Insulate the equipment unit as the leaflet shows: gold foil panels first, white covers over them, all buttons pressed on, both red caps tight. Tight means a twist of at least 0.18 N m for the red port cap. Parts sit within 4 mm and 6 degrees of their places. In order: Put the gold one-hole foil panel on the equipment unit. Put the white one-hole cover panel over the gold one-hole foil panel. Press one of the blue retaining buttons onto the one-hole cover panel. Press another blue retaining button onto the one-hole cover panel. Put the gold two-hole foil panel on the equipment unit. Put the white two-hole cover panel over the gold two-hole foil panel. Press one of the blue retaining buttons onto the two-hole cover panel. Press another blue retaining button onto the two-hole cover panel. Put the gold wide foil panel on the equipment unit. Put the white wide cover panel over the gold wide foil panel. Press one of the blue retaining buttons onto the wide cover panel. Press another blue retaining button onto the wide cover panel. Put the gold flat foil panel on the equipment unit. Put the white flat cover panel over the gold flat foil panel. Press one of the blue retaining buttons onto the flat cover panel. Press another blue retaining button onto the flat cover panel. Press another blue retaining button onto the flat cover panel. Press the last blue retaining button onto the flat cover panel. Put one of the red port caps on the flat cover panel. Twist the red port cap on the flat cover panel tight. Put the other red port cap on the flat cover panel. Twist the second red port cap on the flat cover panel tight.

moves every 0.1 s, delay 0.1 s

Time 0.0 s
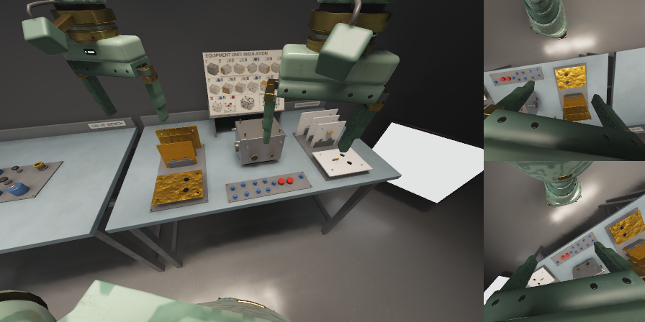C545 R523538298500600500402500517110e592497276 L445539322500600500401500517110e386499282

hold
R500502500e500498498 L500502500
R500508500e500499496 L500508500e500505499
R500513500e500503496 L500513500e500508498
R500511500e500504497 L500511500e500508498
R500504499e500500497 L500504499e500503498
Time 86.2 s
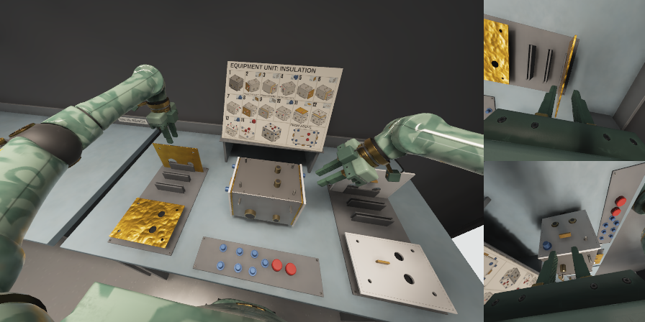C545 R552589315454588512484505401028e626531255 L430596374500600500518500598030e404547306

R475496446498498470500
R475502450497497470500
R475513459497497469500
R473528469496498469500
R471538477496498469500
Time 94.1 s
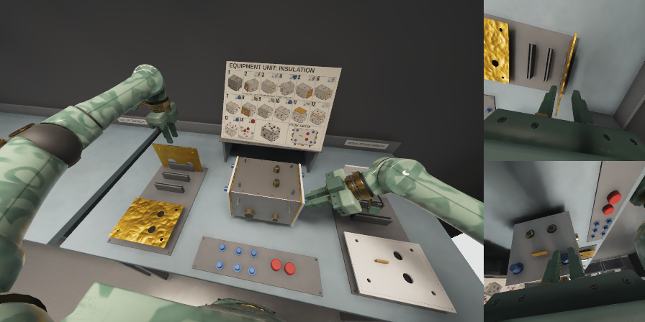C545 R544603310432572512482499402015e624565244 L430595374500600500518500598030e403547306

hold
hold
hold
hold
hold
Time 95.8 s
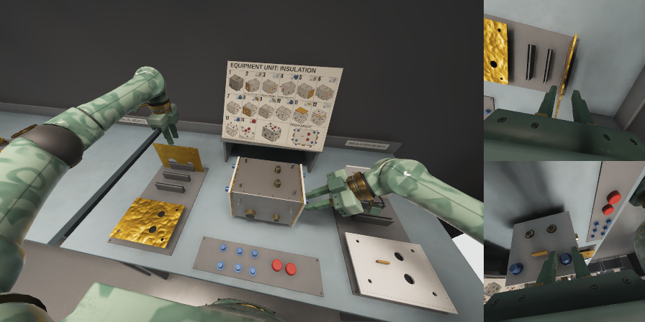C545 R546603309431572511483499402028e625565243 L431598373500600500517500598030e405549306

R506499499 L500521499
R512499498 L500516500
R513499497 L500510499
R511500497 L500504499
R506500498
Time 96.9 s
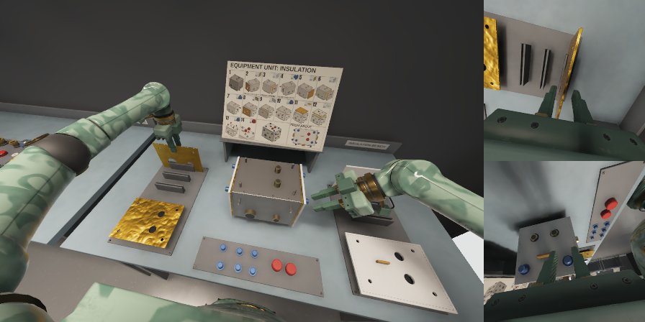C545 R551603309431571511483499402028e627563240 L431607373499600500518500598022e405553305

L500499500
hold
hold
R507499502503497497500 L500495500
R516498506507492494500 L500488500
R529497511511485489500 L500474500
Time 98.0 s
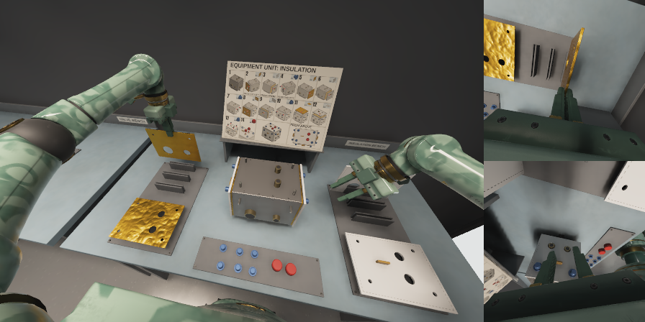C545 R573601317450586508528524407048e627558245 L432586371499600501517500598003e402543305

R550493519510468480500 L525468454
R550493519508467480500 L527472450
R551493519505466481500 L528473448
R550493519503467482500 L528473447
R545493517502470484500 L529473447
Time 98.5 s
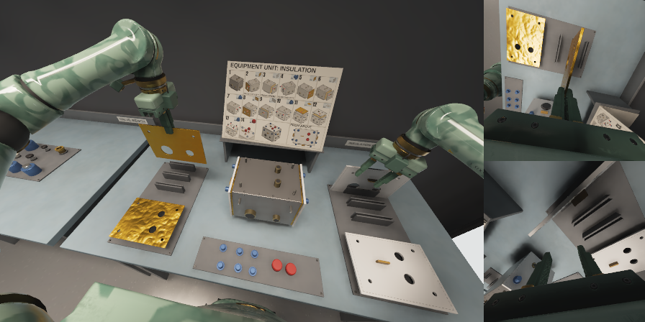C545 R600598328480598502582518446050e623554255 L445568348499600501517499598003e393532300

R537494513501475486500 L529473448
R524496508500484490500 L529475448
R512497505500492495500 L530479449
R505499502 L532493453
R501500500501499499500 L536507458
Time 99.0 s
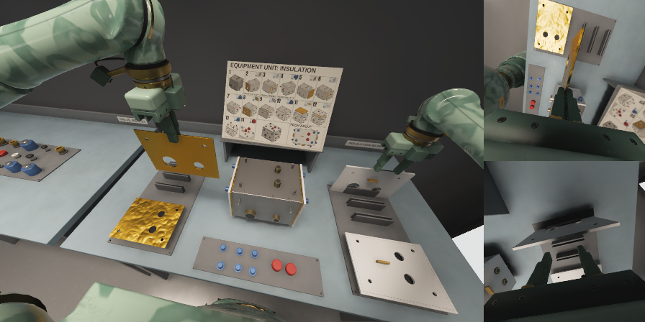C545 R616595334499600499598501482050e618552263 L461555321499600501517499598003e394518299

L539522463
L541532466
Re500500500 L541538470e538519523
L542539475
L543541485
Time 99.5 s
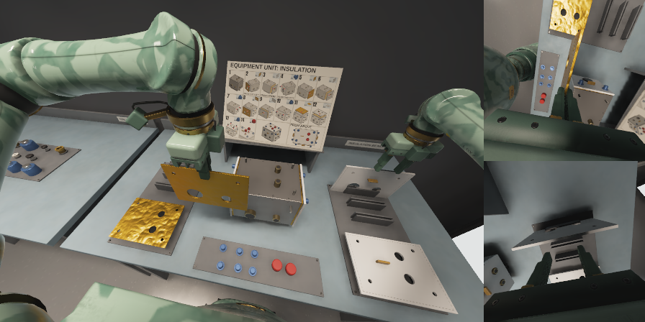C545 R616595335500600500599500483050e619552262 L484569300499600500517500598003e415522310

L544543494
L545545500500500498500
L545545503e542540506
L539540503e536536502
L532533502e531530498
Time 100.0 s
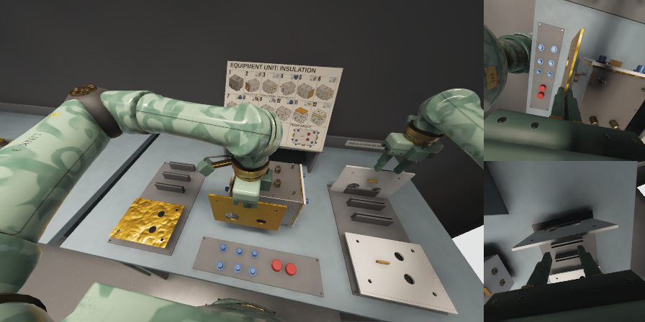C545 R616595335500600500598500483050e619552262 L507592299499600500518501598003e438539315

L521521502
L511511501
hold
hold
L500500499
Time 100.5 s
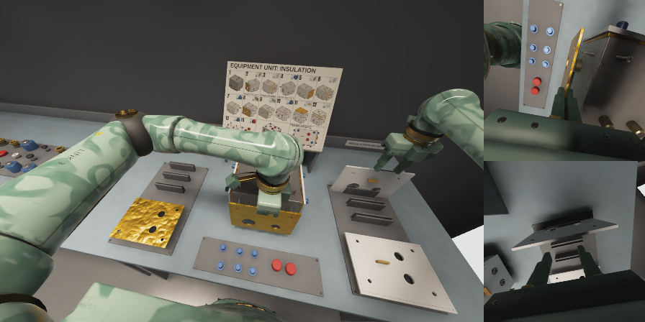C545 R616596335500600500599500483050e619552262 L515601300500600500518500598003e444545314

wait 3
L499500500
hold
hold
L499499499
hold
hold
L500500500
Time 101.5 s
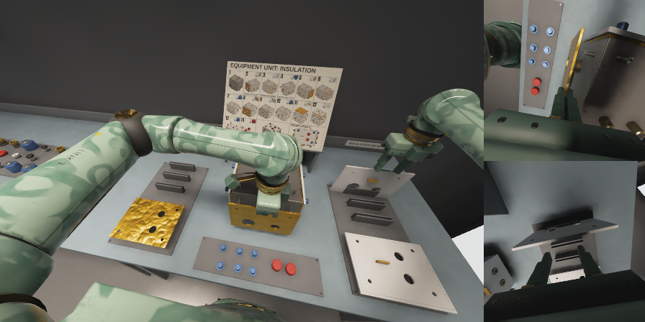C545 R616595335500600500599500483050e619552262 L515601300500600500517500598003e443545314

L501499502
L502499503499500501500
L502499504
L502499504
L501499504
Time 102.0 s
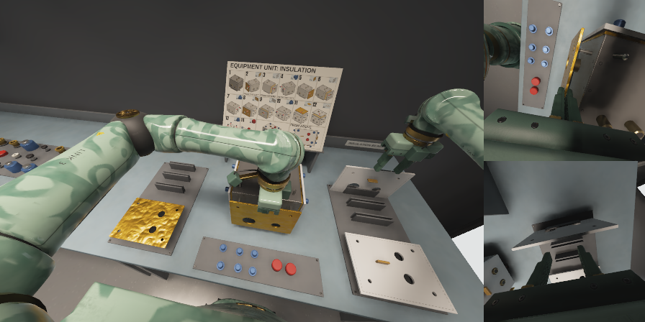C545 R616596335500600500598500483050e618552262 L516601301499600499517501598003e444545314

L501499505
L501499505
L501499504
L500500504
L500500503
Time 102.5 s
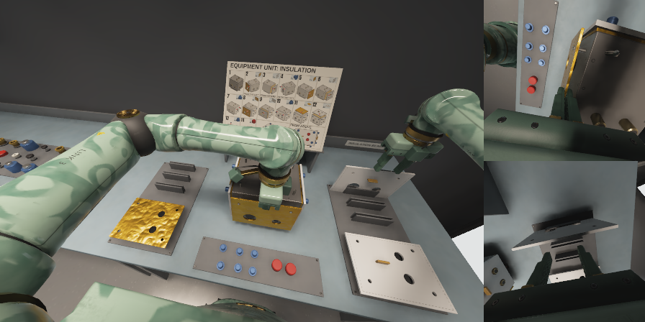C545 R616595335500600500598500483050e618552262 L516601304499600499518501598003e444545314

hold
hold
hold
R500504499 L500499499500500500510
R500509499 L500499500500500500506
R500517500
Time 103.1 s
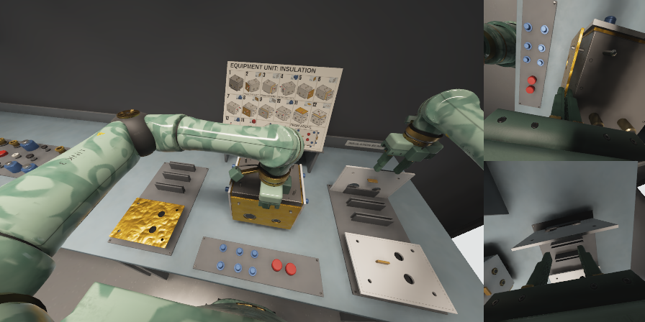C545 R616596335500600500599500483050e619553262 L516601304499600499518501598007e445545314

R501525501 L500498502
R501530502501500501500 L499494500
R500530502 L499489499
R500525502 L499483498
R500519503 L499481496
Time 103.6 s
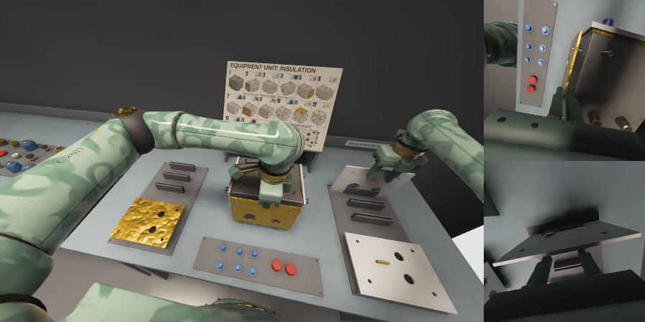C545 R616610335498600501598502483050e616559262 L516598304499600499517501598008e444543315

R501512502 L498485492
R500505501 L497493487
L496505486
R500500500500500499460 L497515488
R500500500500500499460 L498520495e500517499
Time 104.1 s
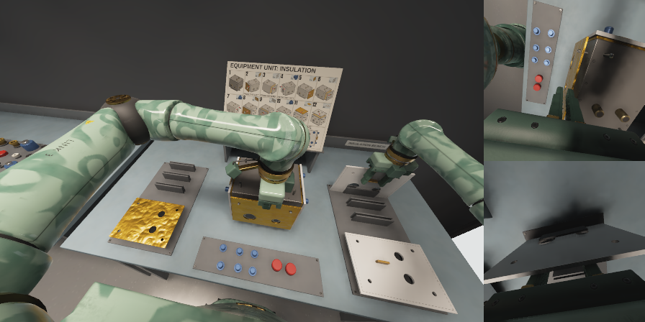C545 R617616337498600501598502483050e615562263 L515593300499600499517501598008e444538315

R499499500500500500465 L500519501501500500500e499517499
R500499499 L501514506e499513499
L502508509500500500500e500509499
L501503510
L501501509
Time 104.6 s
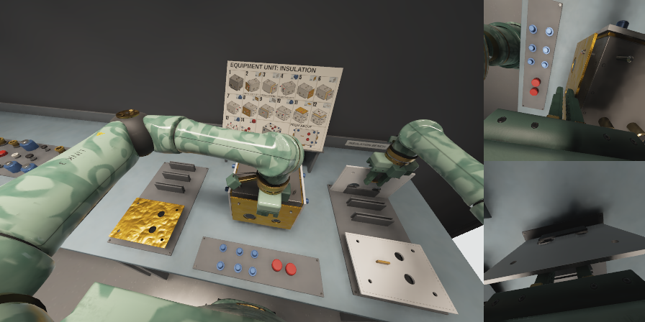C545 R617615336499600501598501483031e615561263 L515602301499600500517500598008e444545314

L501500506
L501500503
hold
hold
R500495500 L498498498
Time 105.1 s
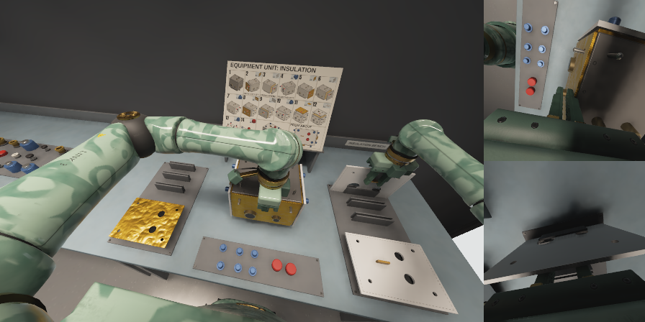C545 R617615336499600501598501483031e615561263 L516602304499600500517500598007e444546314

R500488500 L494495494
R499473500 L483489489
R498459499 L470484486
R494450495 L453482489501501504500
R489447490 L441483495503502508520e461476497
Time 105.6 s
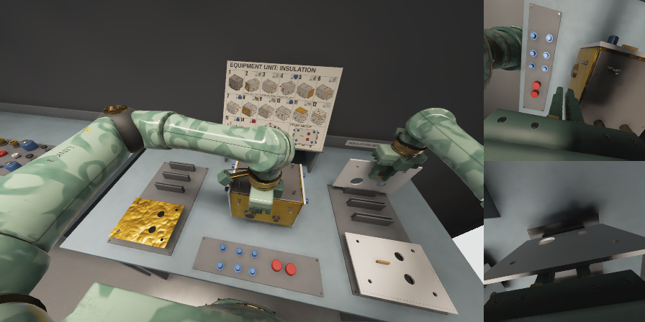C545 R616605336499600501598501483031e616557263 L509598300500600500517500598008e437542315

R479452481 L434489503504503515500e462475496
R468460472 L431496511506504520500e470476494
R461467466499500501500 L431502518506505524500
R457468463 L432505523506505525500
R455470461 L431506525506505525500
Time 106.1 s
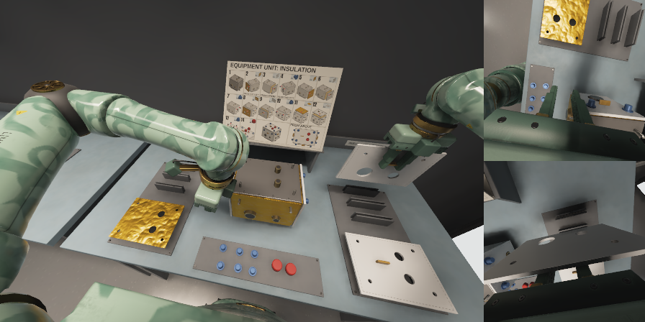C545 R601580323500600502598500483031e625544255 L471594305469594511525497597028e416528312

R455471461 L433505525506505525500e482493493
R455473461 L440504523506505523500
R454477462499500502500 L450503519505504520500
R451487462 L467501512503502514500
R448496463 L483500506502501508500
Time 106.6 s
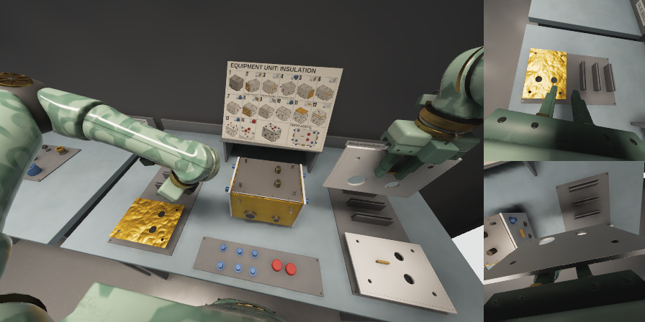C545 R580567305500600502598501483031e628534252 L442597316439576523534499594028e409526309

R446503464
R445507465 L498499501
R446511468
R448515473
R451524487499500500500
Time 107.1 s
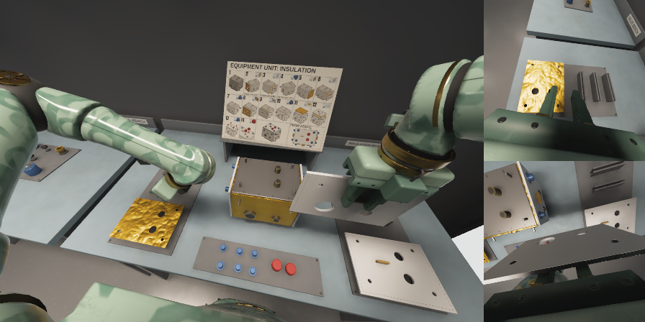C545 R552569286500600501598500483031e620529263 L437597318434571524534500594028e409526308

R455534500
R458542511499500501500
R461546518
R461548520
R462547520e463544514 L500500499
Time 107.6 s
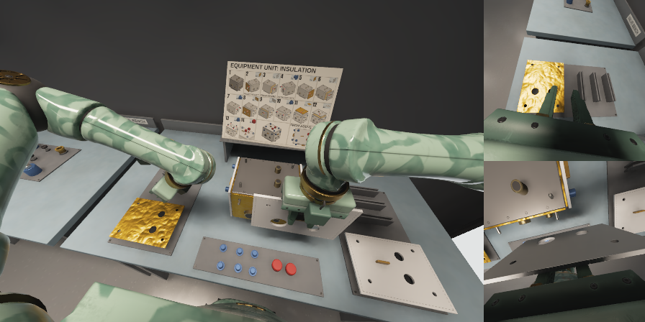C545 R527590288501600499598499482031e597545283 L437597318434571524534500594028e409526308

R466542518e466542508
R472535515501500500500
R482523509
R491512504
R496505501
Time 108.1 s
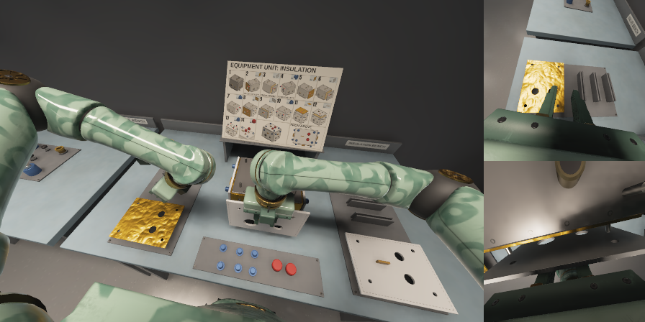C545 R513607295501600499598499483031e585558285 L437597318434571524534500594028e409525308

hold
hold
R500499500
hold
hold
hold
R500499500
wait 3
R501500500
R502500502501500500500
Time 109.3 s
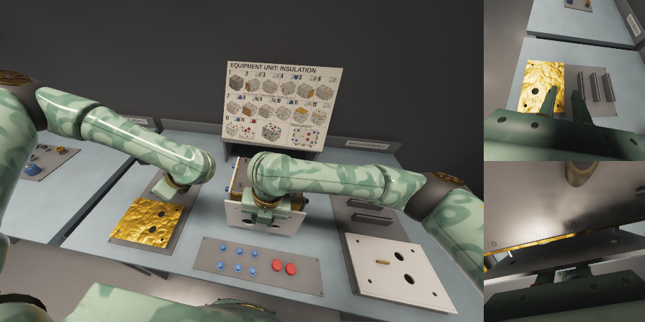C545 R512609296500600500598500483031e584559285 L437597318434571524534500594028e409526308

R503500503
R503500504501500500500
R502500505
R501500505
R501499505
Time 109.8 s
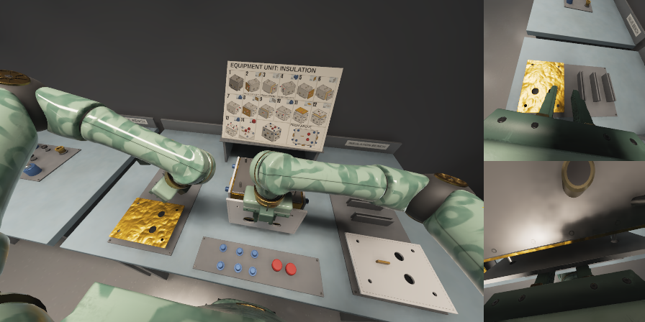C545 R513609298500600501598500483031e585559285 L437597318434571524534500594028e409526308

R501499505
R501499505
R501499505
R501499505
R501500505
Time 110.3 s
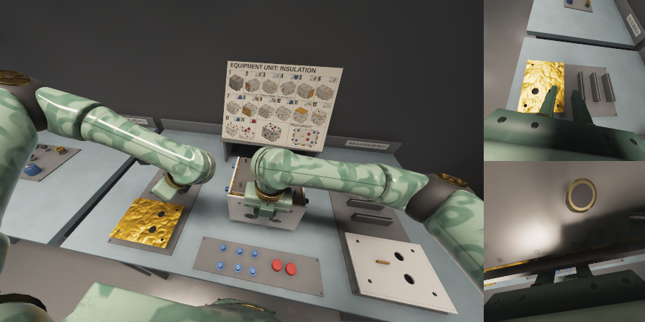C545 R514609301500600501598500483031e585559285 L437597318434571524534500594028e409526308

R501500505
R501499504
R501499504
hold
R500500501500500500500
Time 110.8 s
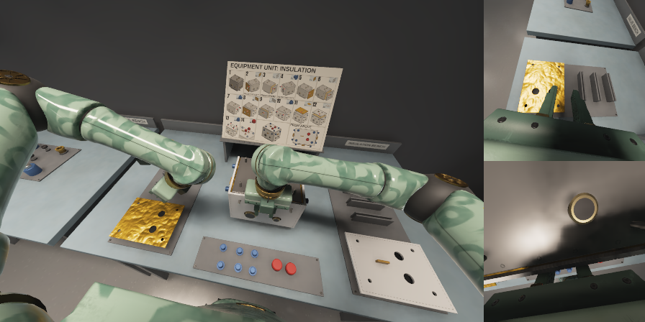C545 R514609303500600501598500483031e585560285 L437597318434571525534500594028e409526309

hold
hold
R500499501
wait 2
R501499501501500500515
R501499501501500499500
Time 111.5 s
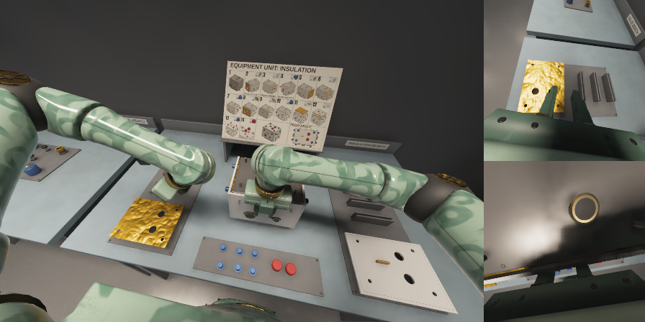C545 R514609303500600501598500483031e585559285 L437597318434571524534500594028e409526308

hold
hold
hold
hold
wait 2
B495500500
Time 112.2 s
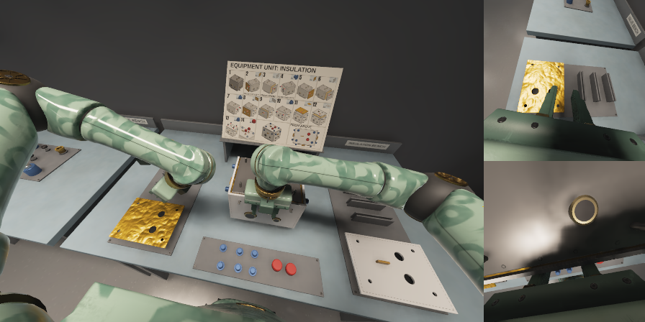C545 R514609303501600501598499483046e585559285 L437597318434571524534500594028e409526308

B482500500
B466500499
B456500499
B454500499
B459500499
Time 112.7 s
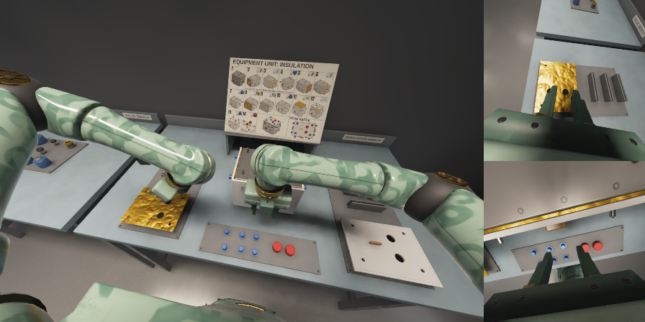C545 R514609303501600502598499483046e585559288 L437597318434571525534500594028e409526312

B471500499
hold
hold
R500501503
hold
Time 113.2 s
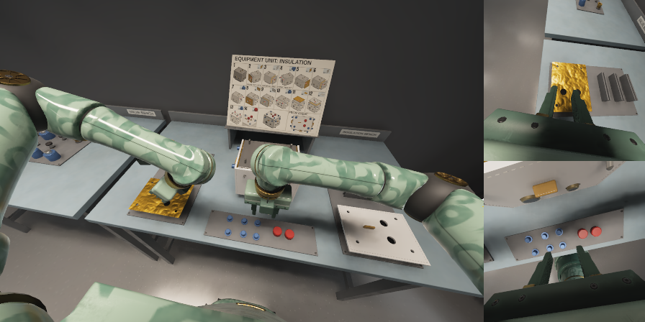C545 R514609303501600501598499483046e585559285 L437597317434571524535500594028e409525308

hold
hold
hold
hold
hold
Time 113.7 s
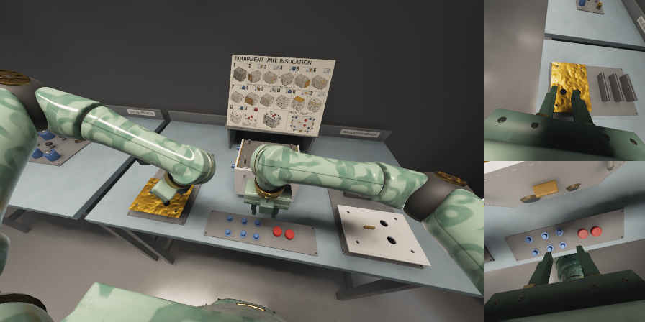C545 R514609303501600501598499483046e585559285 L437597318434571524534500594028e409525308

R502499499500501500500 L501500499
R510501499500505500500 L508504499
R521503499500511500500 L518510498
R539504498500519501500 L533519496
R555505498500527501500 L545526495
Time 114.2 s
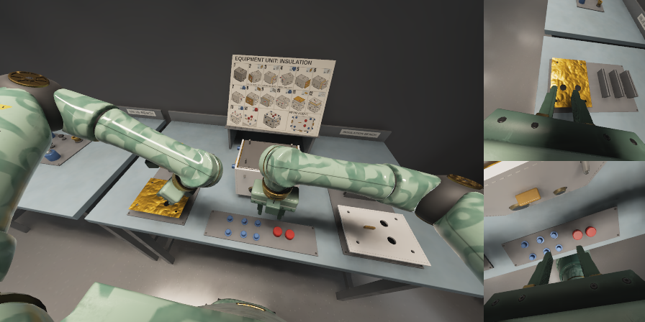C545 R524610303501600501594500467046e594558281 L445602317433571524534500594028e419528312

R564507497500532500500 L553530494e557528511
R566508497500533500480 L555532494e557532506
R566507497500533500500 L555534493500500499500e556533500
R567507497499534500500 L554533493e554533494
R567507497499534500500 L550529494500500499500e546530490
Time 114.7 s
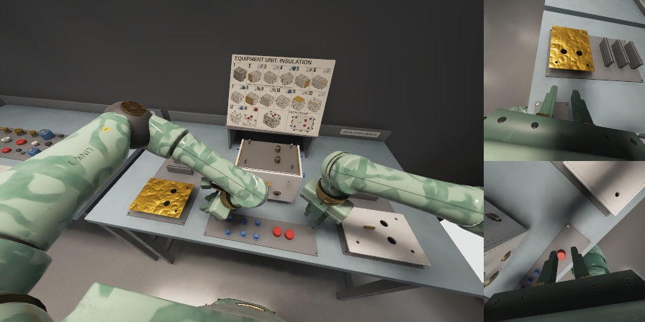C545 R559614302500600501557501418026e619556260 L474619314433570524534500594028e449544314

R567508497500533500500 L541524495e537526489
R566507497500533499500 L526516497
R565506497500533499500 L513508499
R559506497500530500500 L505503500
R550505498500525500500
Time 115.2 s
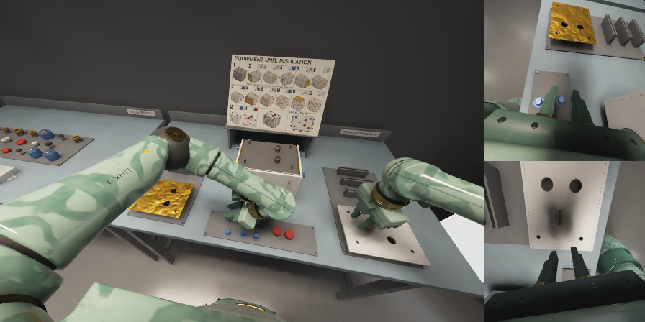C545 R591618301500600500504500400026e630552242 L486627312433570524534500594028e461551310

R533504498500516499500
R516502499500508499500
R505500500
hold
R500499500500500500500
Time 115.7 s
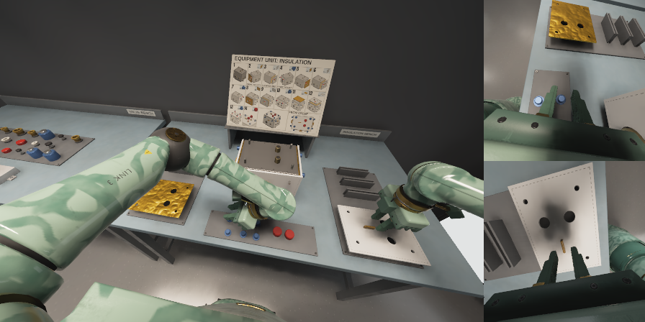C545 R603619300500600500483500401026e633550235 L487627312433571524534500594028e461552310

hold
L499500500
L499505500
L499510500
L498516500500500501500
